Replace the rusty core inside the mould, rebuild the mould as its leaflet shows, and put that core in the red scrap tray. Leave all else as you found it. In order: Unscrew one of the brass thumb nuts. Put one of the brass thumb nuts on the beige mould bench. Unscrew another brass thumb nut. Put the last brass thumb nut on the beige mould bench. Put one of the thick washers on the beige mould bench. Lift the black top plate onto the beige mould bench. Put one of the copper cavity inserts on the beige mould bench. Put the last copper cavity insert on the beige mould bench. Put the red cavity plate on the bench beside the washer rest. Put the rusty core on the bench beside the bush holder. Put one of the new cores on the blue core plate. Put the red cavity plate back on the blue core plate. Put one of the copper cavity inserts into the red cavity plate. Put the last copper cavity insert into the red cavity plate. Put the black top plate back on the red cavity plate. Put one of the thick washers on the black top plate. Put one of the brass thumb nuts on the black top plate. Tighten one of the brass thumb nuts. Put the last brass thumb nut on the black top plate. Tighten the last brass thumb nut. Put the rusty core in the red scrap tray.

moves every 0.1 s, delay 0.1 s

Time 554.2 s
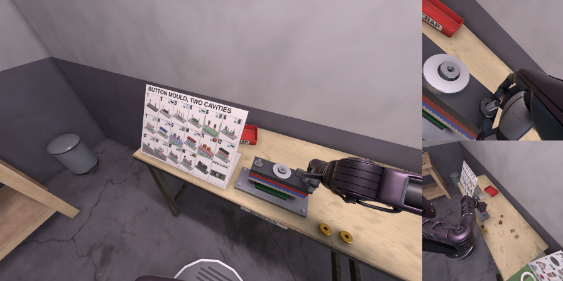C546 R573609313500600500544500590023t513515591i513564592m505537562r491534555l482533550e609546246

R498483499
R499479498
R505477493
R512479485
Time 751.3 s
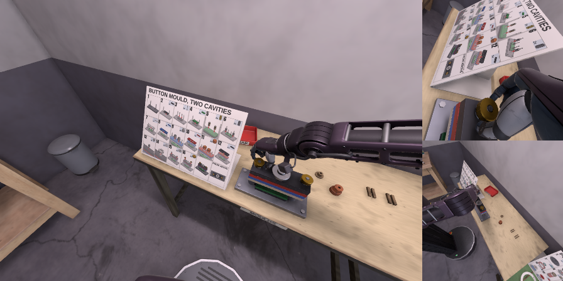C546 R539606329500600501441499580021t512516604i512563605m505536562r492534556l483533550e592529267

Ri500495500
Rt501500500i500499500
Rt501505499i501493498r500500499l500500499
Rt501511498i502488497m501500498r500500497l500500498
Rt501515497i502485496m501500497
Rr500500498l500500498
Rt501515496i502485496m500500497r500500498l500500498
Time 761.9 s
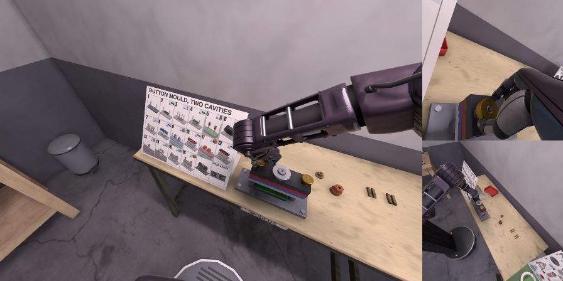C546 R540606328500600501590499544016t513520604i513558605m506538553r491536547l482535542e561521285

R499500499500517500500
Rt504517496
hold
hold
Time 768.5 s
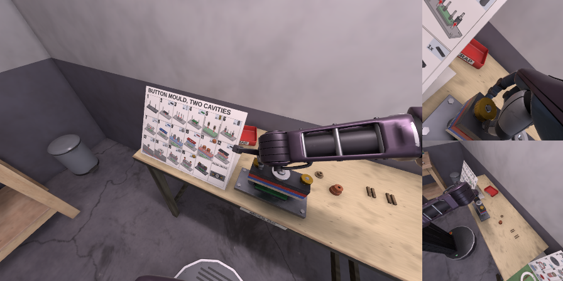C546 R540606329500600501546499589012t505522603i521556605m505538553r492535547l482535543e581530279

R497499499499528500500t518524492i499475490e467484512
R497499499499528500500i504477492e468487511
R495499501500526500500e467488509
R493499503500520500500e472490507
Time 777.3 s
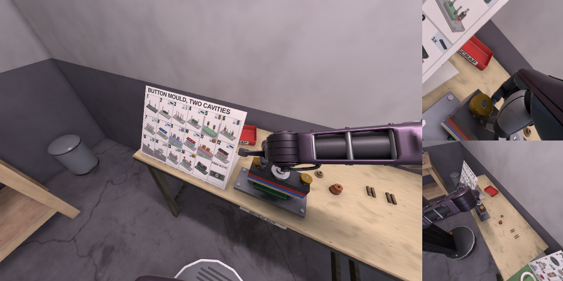C546 R541606329501600500531500595007t511525603i513552604m505538553r492536547l482535543e586534276

R496499501
Rt510519492i503485494
Rt509517493i502487495
Rt505508498i501494498
Rt500499500i500501500
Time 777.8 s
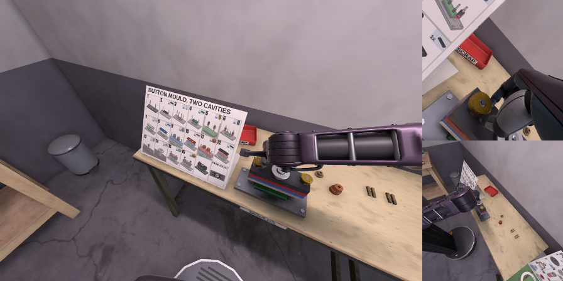C546 R542606328501600500532500595006t514526603i513551604m505538553r492536547l482535543e587534275

Rt500498500i500502500
Rt501496500i500504500
Rt503488501i500512501m500500502r500499502l500500501
Rt503487501i500515501m500499505r500499503l501498505
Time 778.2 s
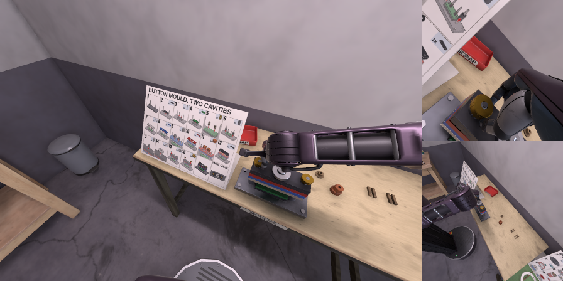C546 R542606329501600500532500595014t511521603i513556604m505538553r492536547l482535543e587534275

Rt502489501i500511501m500498506r500497504l500499503
Rt500497500i500504500m500499506r500499505l501498503
Rt499501500m500500505l501499503
Ri500499500r500501503
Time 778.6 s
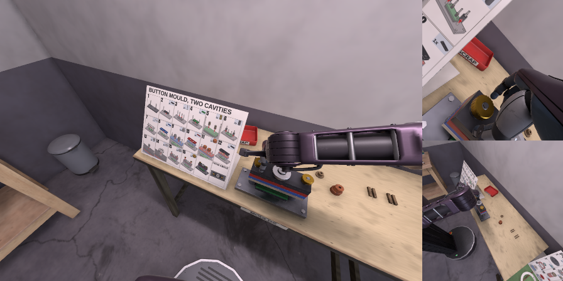C546 R542606329501600500531500595030t514510604i513568605m505536560r492534553l482533547e588534275

Rr500500502
Rl500500501
Rl500500501
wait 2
R496495500
R494490500
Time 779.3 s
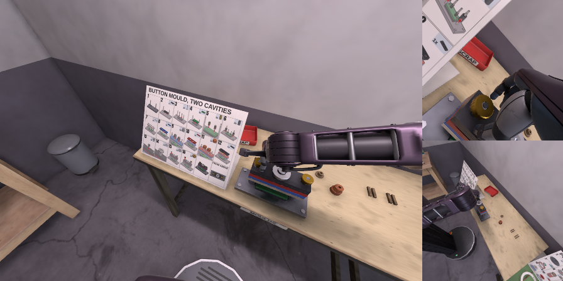C546 R542606329501600500531500595029t513511604i513567605m505537562r492534555l482533550e588534275

R495483501
R500480501
R511480503
R522483505500499500500
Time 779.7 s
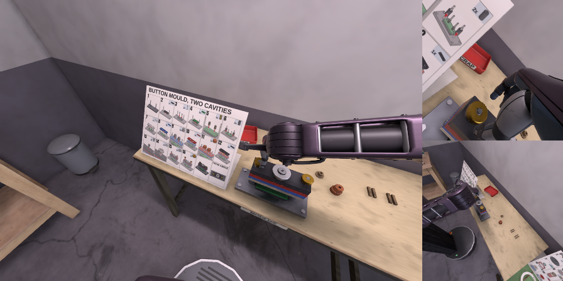C546 R541600329501600500531500595029t513511604i513567605m505537562r492534555l482533550e587531274

R534490507
R542495508
R548499507
R551499505
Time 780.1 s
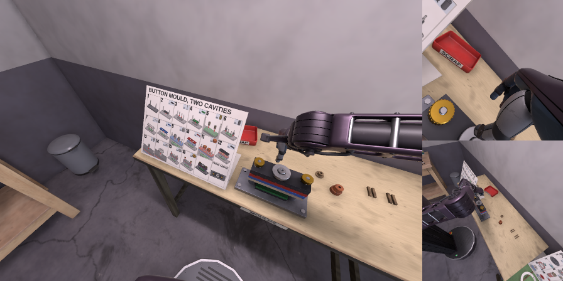C546 R555596332501600500530500595029t513511604i513567605m505537562r492534555l482533550e593530267

R551500500e521505471
R550501496
R548504492
R548509490
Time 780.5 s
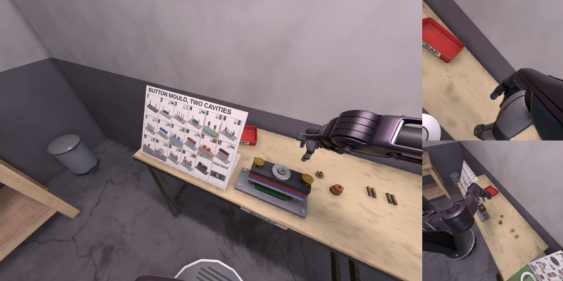C546 R575596332500600500530500595029t513511604i513567605m505537562r492534555l482533550e602532256

R549514489
R549516489
R547518489
R545521489e511521478
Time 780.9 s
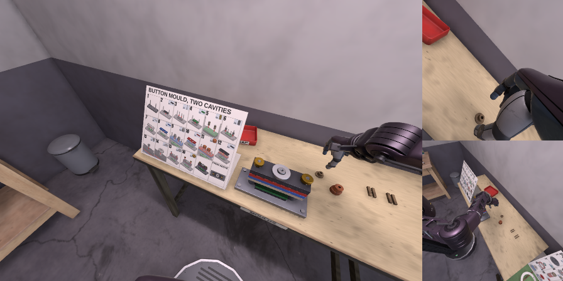C546 R594602328500600500530500595029t513511604i513567605m505537562r492534555l482533550e608537245

R541525490500499500500
R536529490
R529529491
R523527492
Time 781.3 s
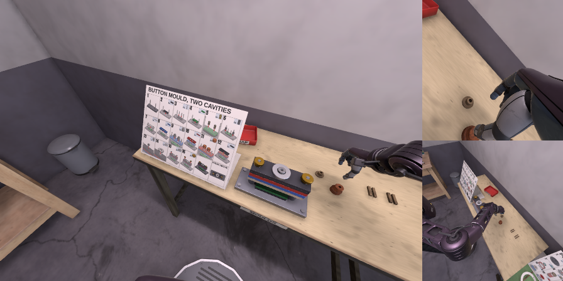C546 R609611324500600500529500596029t513511604i513567605m505537562r492534555l482533550e611545238

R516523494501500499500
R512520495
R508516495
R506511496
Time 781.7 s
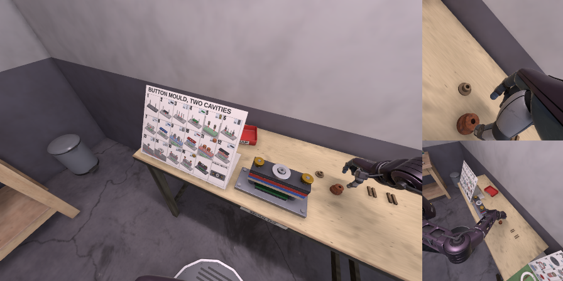C546 R616620322501600500529499596029t513511604i513567605m505537562r492534555l482533550e612550237

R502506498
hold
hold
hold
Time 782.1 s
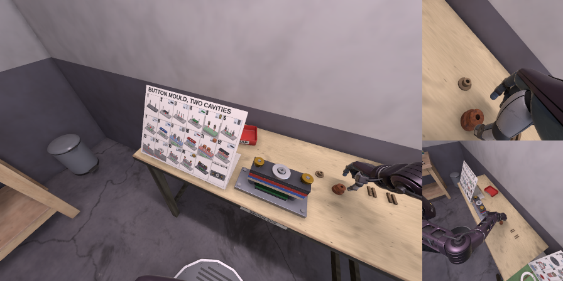C546 R617623321501600501529499596029t513511604i513567605m505537562r492534555l482533550e612551236

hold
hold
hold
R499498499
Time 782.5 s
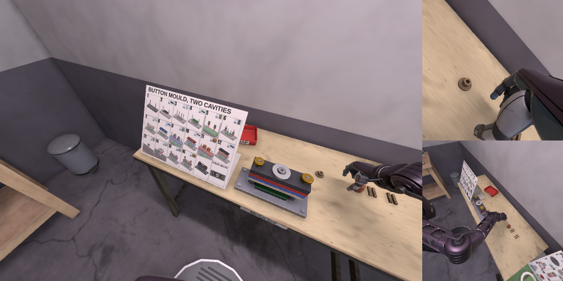C546 R617623321501600501529499596029t513511604i513567605m505537562r492534555l482533550e612551236

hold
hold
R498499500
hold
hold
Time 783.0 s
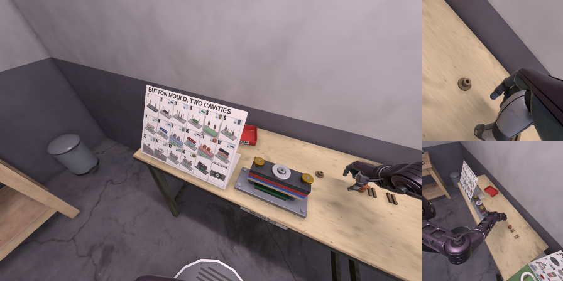C546 R617622321501600501529499596029t513511604i513567605m505537562r492534555l482533550e613551236

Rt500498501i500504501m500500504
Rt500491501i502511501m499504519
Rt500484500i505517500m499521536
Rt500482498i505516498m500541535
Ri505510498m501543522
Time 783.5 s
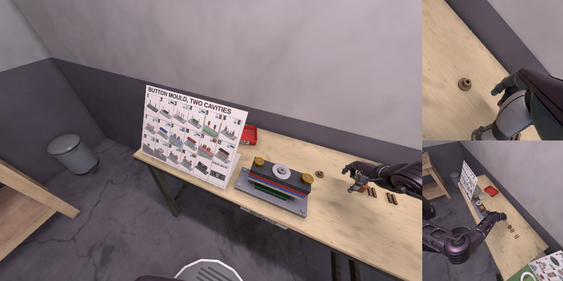C546 R617622321501600501529499596046t513502605i515579606m504541584r492534555l482533550e613551236

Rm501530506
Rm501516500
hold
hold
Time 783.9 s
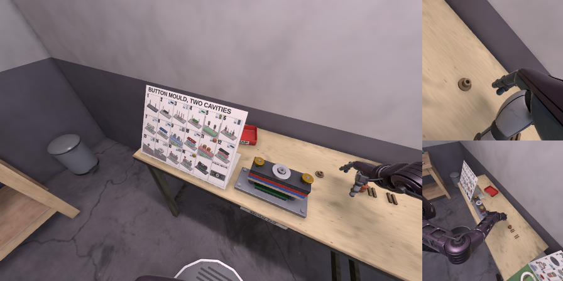C546 R617622321501600501529499596081t513490603i520589604m505586605r492534555l482533550e613551236

hold
R503499500t500501500i500499500m500499500
R508499500500501500500t500504501i500496501m500496500
R514499500t500510502
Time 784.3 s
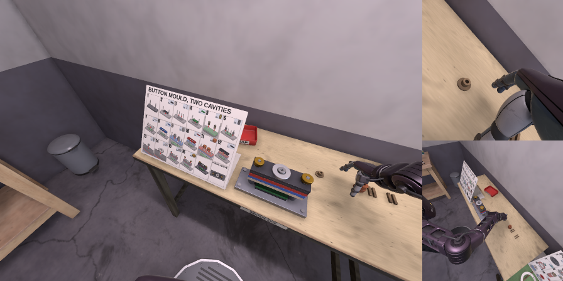C546 R618622321501600501529499596081t513491603i520588605m506589605r492534555l482533550e613551236

R519500501500501500500t500507501i500496501m500495500
R525500502500501500500i500494500m500495500
R529501503500502500500t500502500i500498500m500498500
R532502503t500511501i500495501m500494501r500500499l500500499
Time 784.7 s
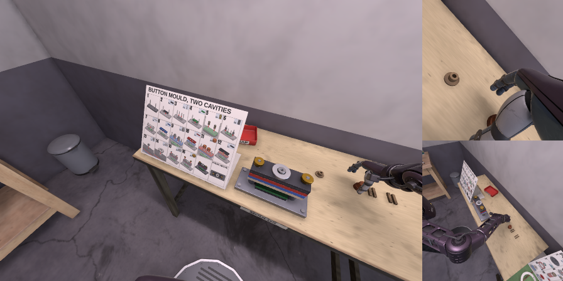C546 R626623321500600500531500595071t513499605i520581606m506582605r492534555l482533550e612551237

R532504503500502499500t500504500i500495500m500495500r500500501l500500501
R528506502500502499500i500491500m500495500l500500501
R522508502500502499500t500500499i500492499m500495500r500500501
R516508501t500502499i500497499m500495500
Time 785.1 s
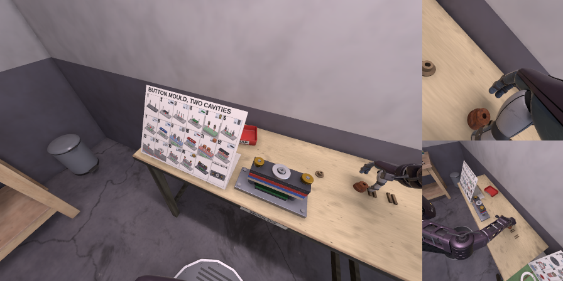C546 R638625322501600500533500594059t513504605i520574606m505577605r492534556l482532550e612555240

R510506501500501500500t500503500i500498500m500495500
R505503500t500503500i500498500m500498500r500500499
Rt500511500i500494500m500495499r500500498l500500498
Rt500505500i500497500m500497500r500500499l500500499
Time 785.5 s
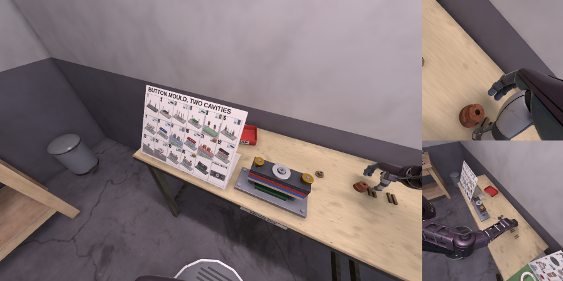C546 R642627323500600500534500594051t513507605i520570605m505572605r492534555l482533550e611558242

Rt500499500i500502500m500500501
Rm500502500r500500501l500500501
R498500500
R498502501
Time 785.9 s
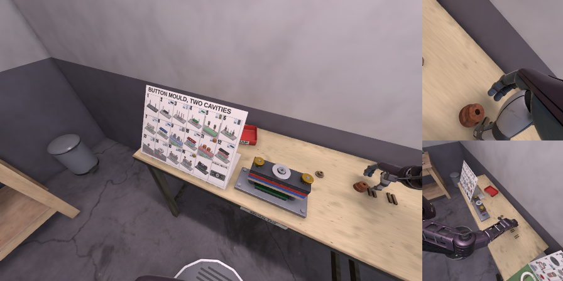C546 R642627323500600500534500594049t513509605i520570605m505570605r492534555l482533550e611558242

R498503501t500499500
R497505502
R497505502
R497506502
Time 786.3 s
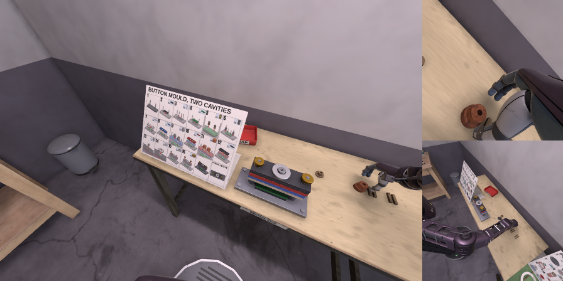C546 R641629323500600500534500594050t513508605i520570605m505571605r492534555l482533550e611559243

R498505500
R498505499e500507499
R499505499
R499505500e499510498
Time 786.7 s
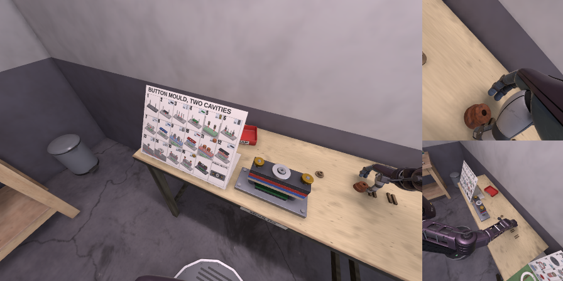C546 R641631324500600500534500594050t513508605i520570605m505571605r492534555l482533550e611561244

R498506500e499512497
R499506499e500514496
R499505499
R499504499
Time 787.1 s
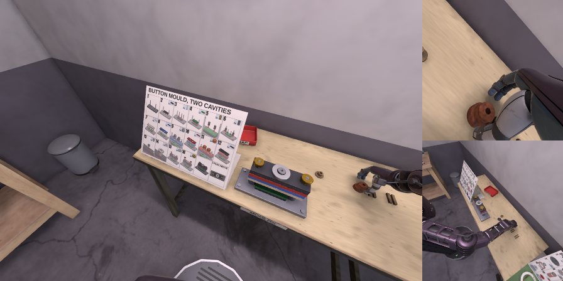C546 R641634324500600500534500594050t513508605i520570605m505571605r492534555l482533550e610565243

hold
hold
hold
Rt500505500i500495500m500495500
hold
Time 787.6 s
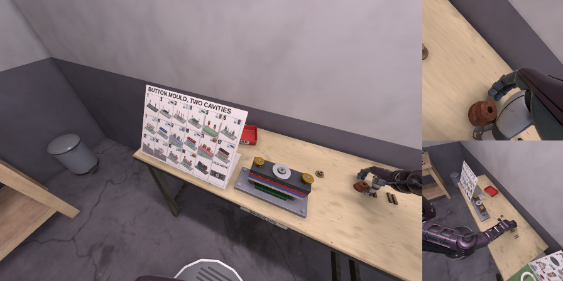C546 R641634324500600500534500594050t513508605i520570605m505571605r492534555l482533550e610566243

Ri500495500m500495500
Rt500504500i500495500m500495500
Rt500504500i500495500m500495500
Rt500504500i500495500m500495500
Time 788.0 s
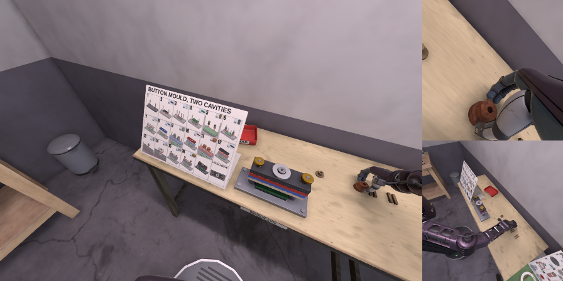C546 R641634324500600500534500594037t513514605i520563605m505563605r492534555l482533550e610566243

Rt500504500i500495500m500496500
Rt500505500i500495500m500496500
Rt500505500i500495500m500496500
Rt500502500i500495500m500496500
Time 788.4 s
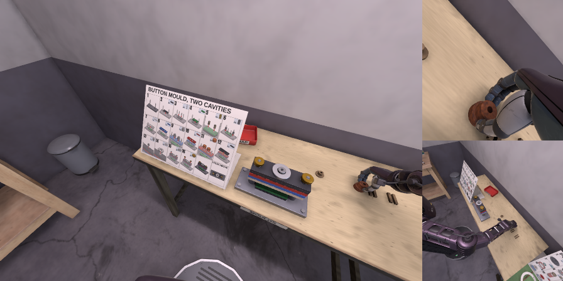C546 R641634324500600500534500594026t513519605i520557605m505558605r492534555l482533550e610566243

Rt500499500i500499500m500496500
Rm500495500
Rt500506499i500497499m500499500
Rt501514497i499494499m500498499r500500498l500501498
Rt501517496i499493498m500496498l501500498
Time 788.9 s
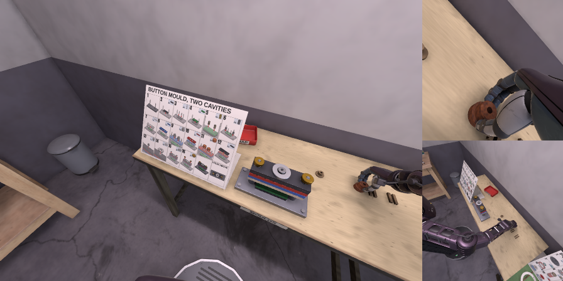C546 R641634324500600500534500594024t513518605i520555605m505554606r492534555l482533550e610566243

Rt501515496r500500497l501500498
Ri499492498m499494498l501500498
Rr500500498l500500498
R498497500r500500498l500500498
R498493500
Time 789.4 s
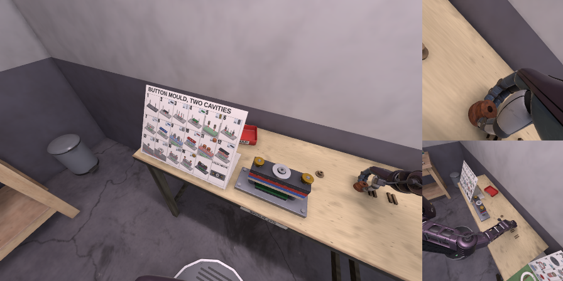C546 R641634324500600500534500594021t513521604i520555606m505554605r492534552l483533547e610566243

R498488499r500500498l500500498
R499484499
R497480499t501513497i499491497r500500498l500501498
R495477500t502515496i499490497m500494497r500501498
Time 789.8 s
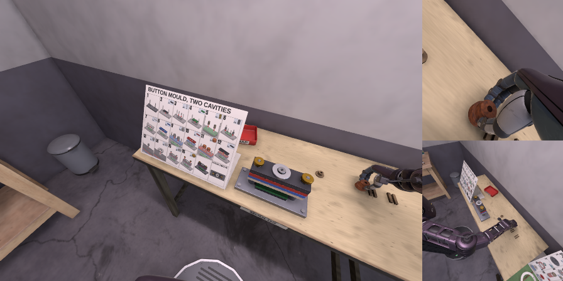C546 R641631323500600500534500594021t513521604i520555606m504554605r492533550l482533545e611564242

R492475500t502517496i498489497m500493497
R490475502t502519495m500493497l500501499
R489478502r500501499
R490483501i498488496
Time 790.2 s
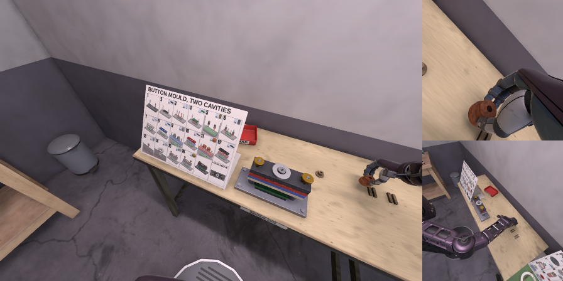C546 R639623324501600500535500594021t513521605i520555606m504554605r492534548l482534543e612559240

R491488501
R493491501
Rr499501500
R497497500
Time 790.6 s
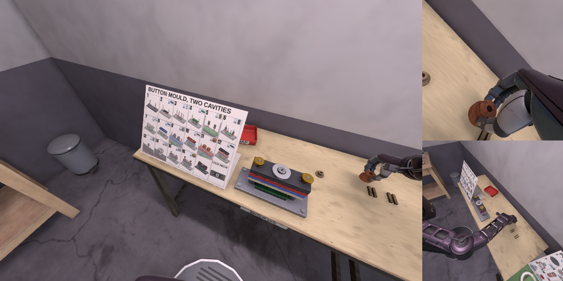C546 R636618325501600500534500594020t513522605i520555606m504554605r492535547l482535543e612557239

hold
hold
hold
B500500503
B500500513
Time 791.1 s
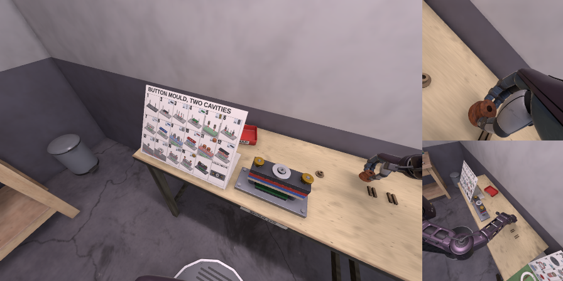C546 R636617325500600500534500594020t513522605i520555606m504554605r491536547l482535543e612557239

B500500529
B500500545
B500500557
B500500567
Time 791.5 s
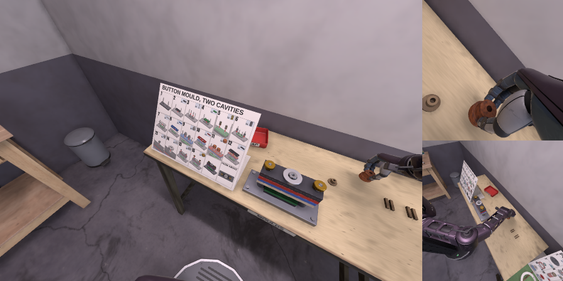C546 R636617325500600500534500594020t513522605i520555606m504554605r491536547l482535543e612557237

B500500572
B500500573
B500500568
B500500561
